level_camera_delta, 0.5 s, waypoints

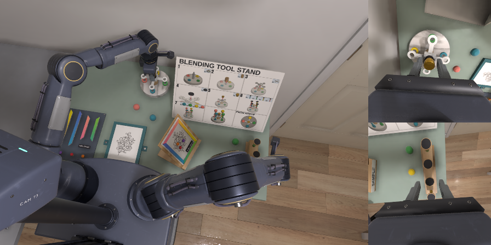R 287 970 210, 5 97 25, 98 0 -17, 48. L -137 1008 637, 0 100 0, -8 -1 -100, 38. Base. Camera 1105, 0 93 37, 100 0 0

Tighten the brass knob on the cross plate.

R500500500 L500499500500387500500 B500500500
